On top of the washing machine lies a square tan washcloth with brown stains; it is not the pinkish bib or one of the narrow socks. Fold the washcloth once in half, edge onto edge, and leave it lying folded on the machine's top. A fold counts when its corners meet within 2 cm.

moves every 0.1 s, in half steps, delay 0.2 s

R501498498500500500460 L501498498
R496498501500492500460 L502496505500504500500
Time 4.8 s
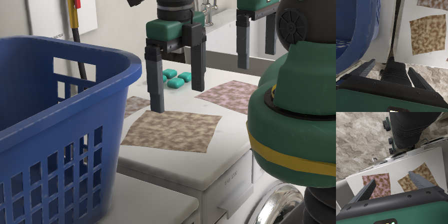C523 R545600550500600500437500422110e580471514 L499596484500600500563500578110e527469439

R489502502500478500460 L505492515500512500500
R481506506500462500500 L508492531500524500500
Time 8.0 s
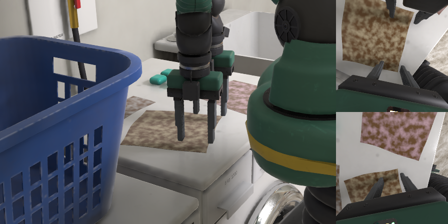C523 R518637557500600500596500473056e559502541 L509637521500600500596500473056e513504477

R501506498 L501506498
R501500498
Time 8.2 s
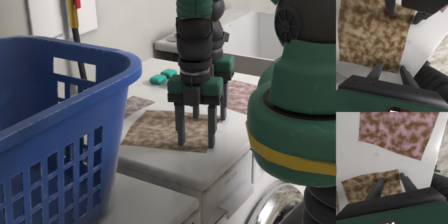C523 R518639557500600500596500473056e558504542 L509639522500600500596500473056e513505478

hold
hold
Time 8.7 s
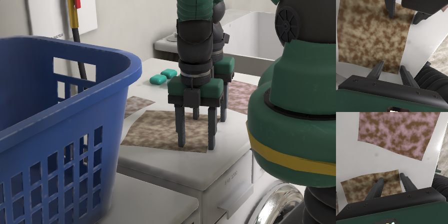C523 R518639557499600500596501473056e558504542 L509639522500600500596500473056e513505478

R503500497501500498460 L501498498500500500490
R503500497499500497490 L501498496498500499490
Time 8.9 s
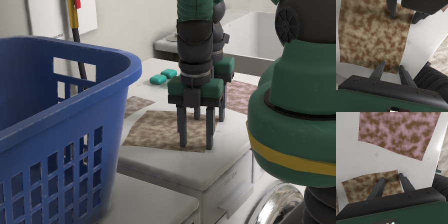C523 R518639557499600501596501473035e558504542 L509639522499600500596501473033e513505478

R503500497498500499490 L501500496499500497490
R501500498500500500494 L501500498501500498490
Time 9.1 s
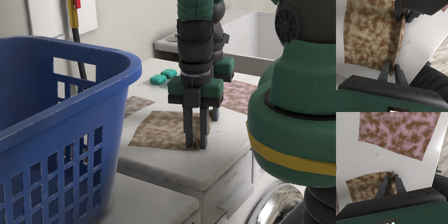C523 R518639557500600500596500473011e558504542 L509639521499600500596501473024e513505478

R501500498500500500491 L501500498500500500495
R503500499501500498495 L499500497500500500493
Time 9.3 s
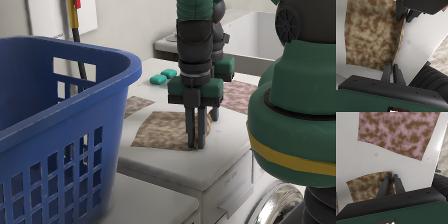C523 R518639557499600500596501473004e558504542 L509639521500600500596500473014e513505478

R501500498 L499500497500500500494
hold
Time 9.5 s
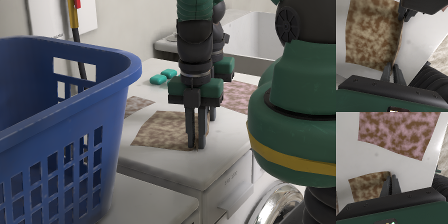C523 R518639557499600500596501473004e558504542 L509639521500600500596500473005e513505478

L501500498500500500495
hold
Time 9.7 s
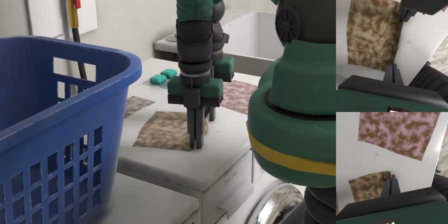C523 R518639557500600501596500473002e557504541 L509639521500600500596500473002e513505478

hold
R498488499 L496488499
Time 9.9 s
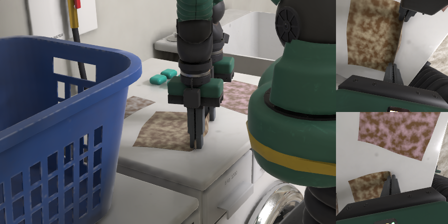C523 R518639557500600501596500473002e557504541 L509639521500600500596500473002e513505478

R494470500 L492470499
R492466499 L492466499
R496480499
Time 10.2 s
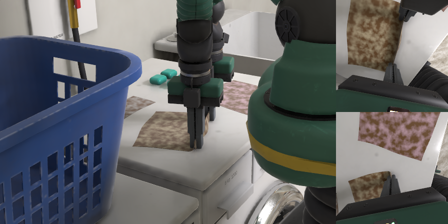C523 R518638557500600500596500473002e558503541 L508637522500600500596500473002e513504477

hold
hold
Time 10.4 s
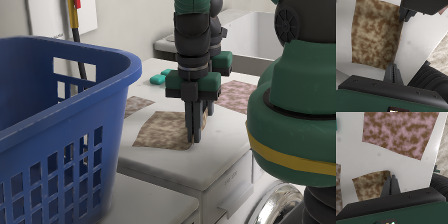C523 R517634557500600500596500473002e559501541 L507634522500600500596500473002e513502476

hold
R501496498 L501496498
